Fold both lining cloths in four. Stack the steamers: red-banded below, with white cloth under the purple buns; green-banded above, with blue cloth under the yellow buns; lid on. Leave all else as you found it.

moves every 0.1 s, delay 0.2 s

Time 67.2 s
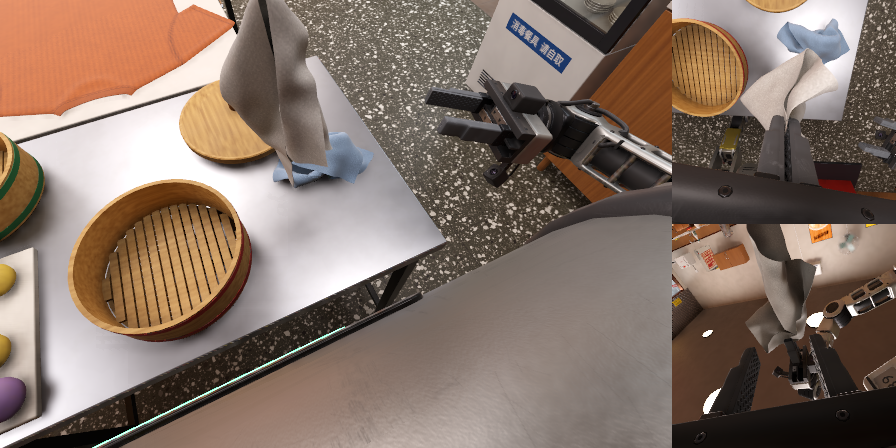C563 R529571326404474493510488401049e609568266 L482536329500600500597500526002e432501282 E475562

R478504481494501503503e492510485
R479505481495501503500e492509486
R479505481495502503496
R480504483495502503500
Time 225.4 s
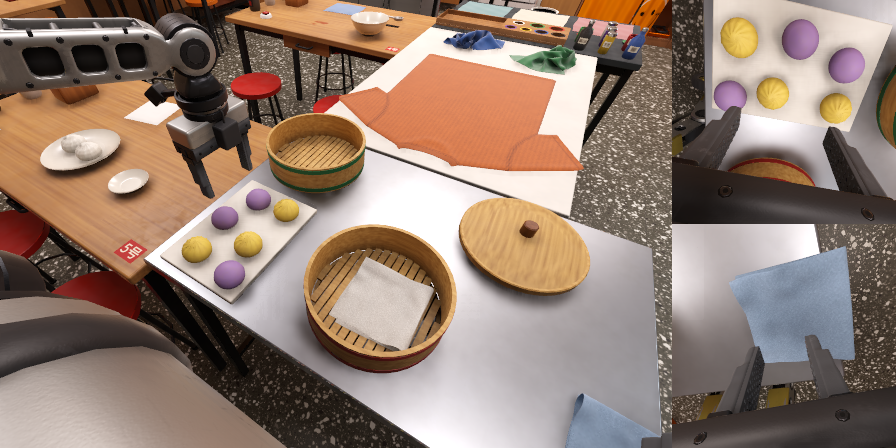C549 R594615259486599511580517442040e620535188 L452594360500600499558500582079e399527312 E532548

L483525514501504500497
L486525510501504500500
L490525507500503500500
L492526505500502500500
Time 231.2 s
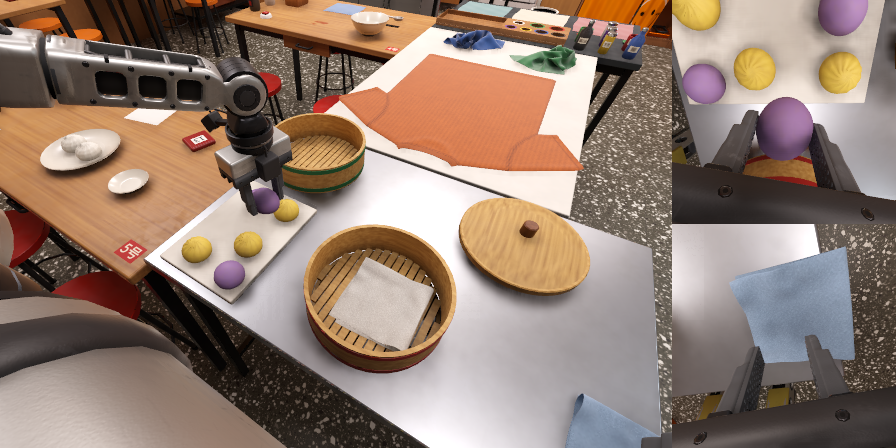C549 R594615259487599511580517442040e620535188 L470605355500600500573500569048e409528322 E532548

L540497480499504499500e528494515
L539498480500504499500
L539500481500503500500
L540503480500504500500
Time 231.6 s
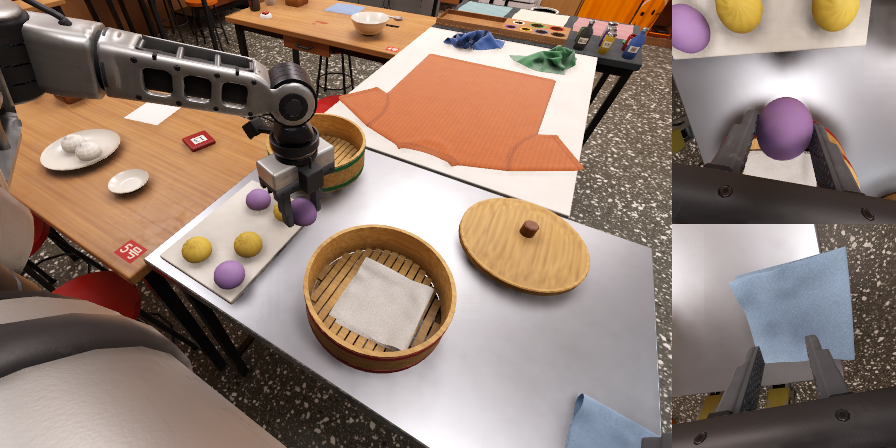C549 R594615259487599510580517442040e620535188 L487603346500600499577501564048e421527329 E532548

L541504479500504500500
L542506479500504499500
L541508480500504499500e541502507
L539510480500504500500
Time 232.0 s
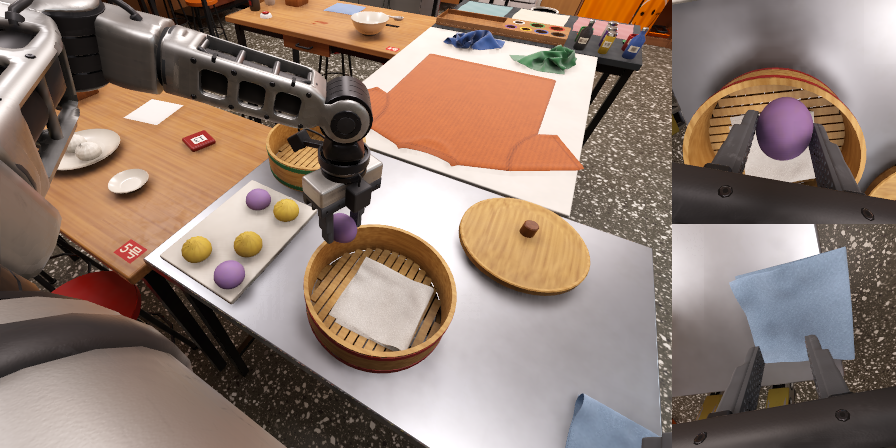C549 R594614259487599510580517442040e620535188 L505604337499600500580501560048e436527334 E532548

L535510482500504500500
L529512485500504499500
L521512490500504499500
L514513493500503500500
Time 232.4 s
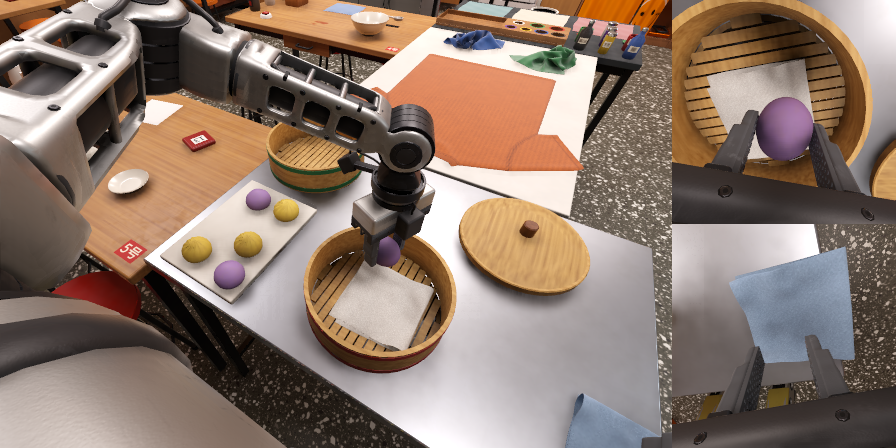C549 R594615259487599511580517442040e620535188 L521608328499600500584501555048e454529336 E532548

L509515494500502500500
L507518496500502500500
L504520497500502500500
L503519498e508509498
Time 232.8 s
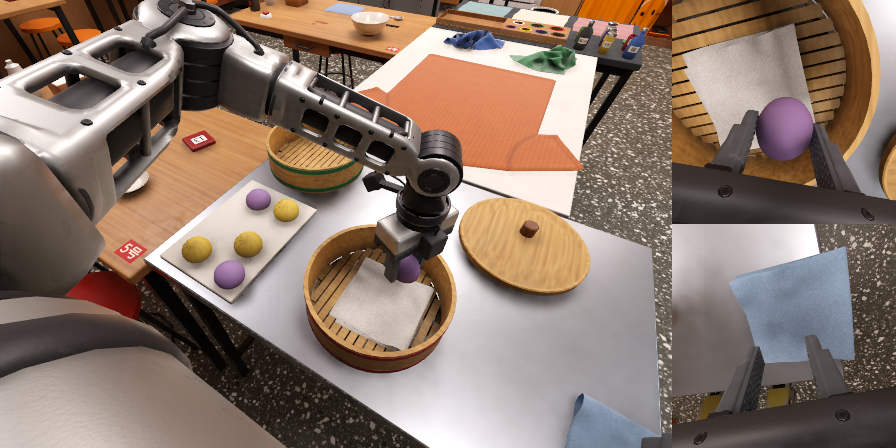C549 R594615259487599511580517442040e620535188 L528614325500600500586500551048e462533336 E532548

L502516499500501499500e504505499
L501512500
L500507500500501500500
hold
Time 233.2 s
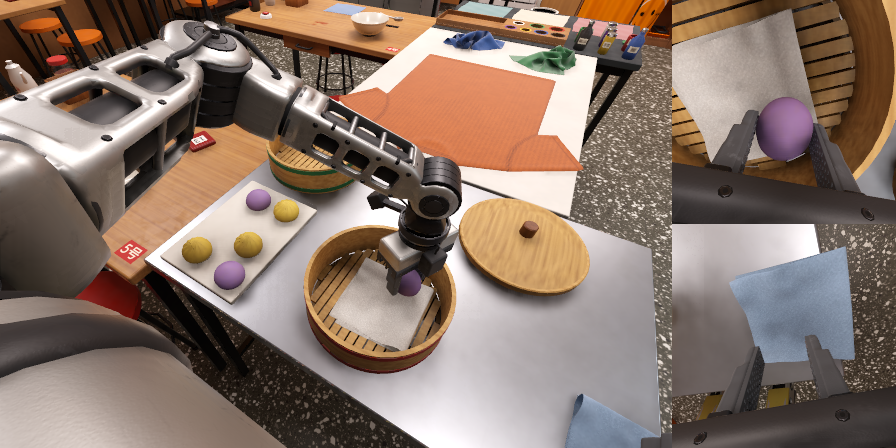C549 R594615259487599511580517442040e620535188 L530622324500600500587500549048e465537335 E532548

hold
hold
L500502500
L500505500
L500507500
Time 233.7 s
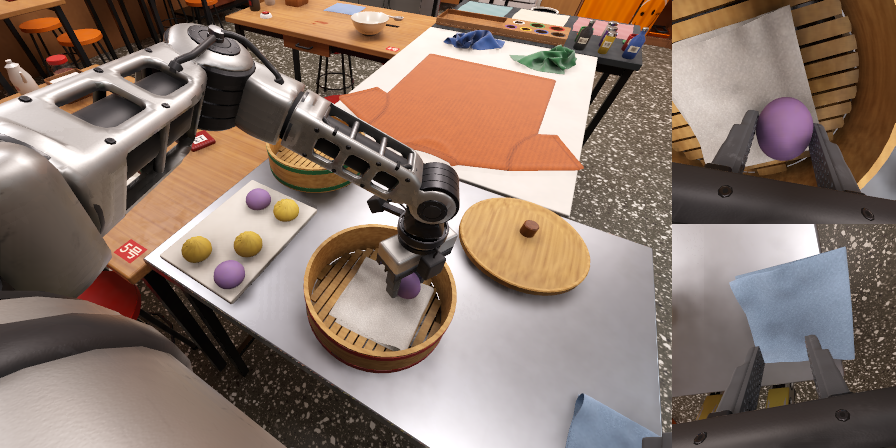C549 R594614259487599511580517442040e620535188 L530624324500600500588500548048e466538335 E532548

L500507500
L500507500
L500506500
hold
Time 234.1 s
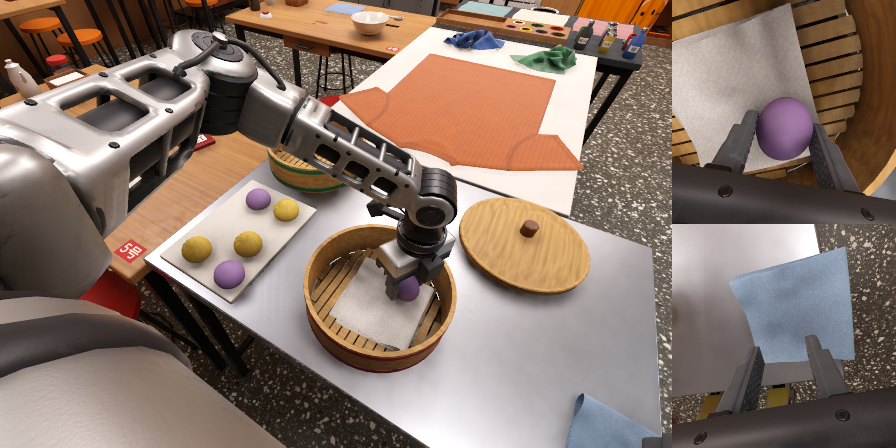C549 R594614259487599511580517442040e620535188 L530626324500600500588500548048e466539334 E532548

L500501500
hold
hold
L500500500500500500522
hold
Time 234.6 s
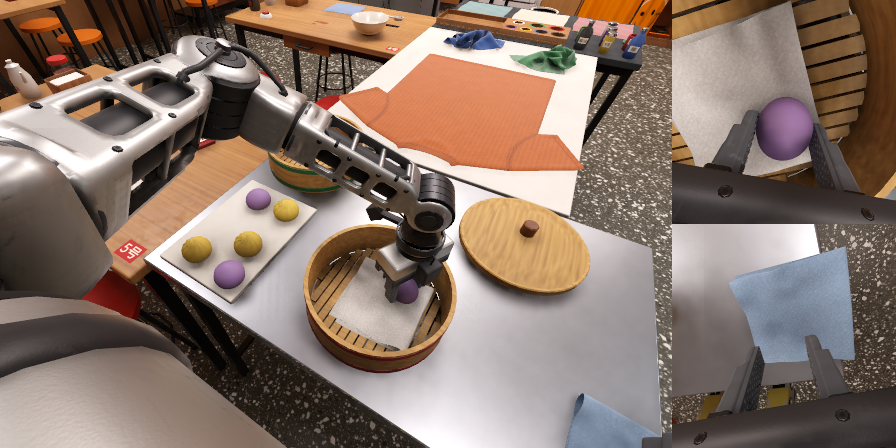C549 R594614259486599511580517442040e620535188 L530628324500600500588500548048e467540334 E532548

hold
hold
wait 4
L500495500
L500489500
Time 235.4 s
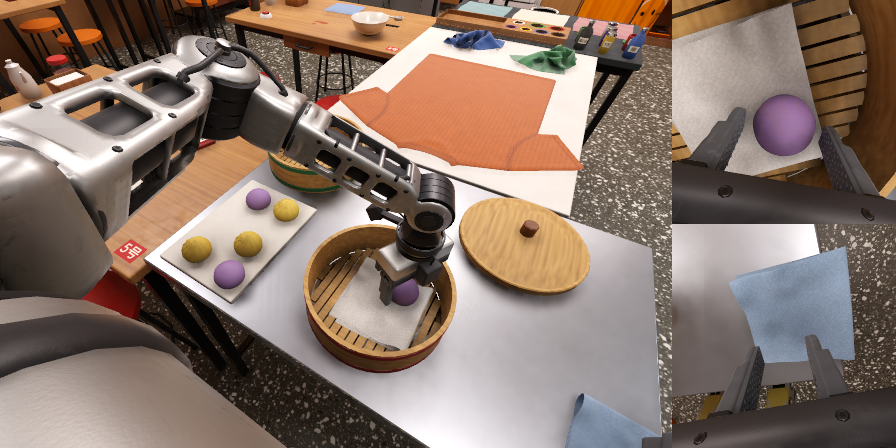C549 R594614259486599511580517442040e620535188 L530628324500600500588500548070e467540334 E532548

L500483500
L500479500
L500477500
L499477500
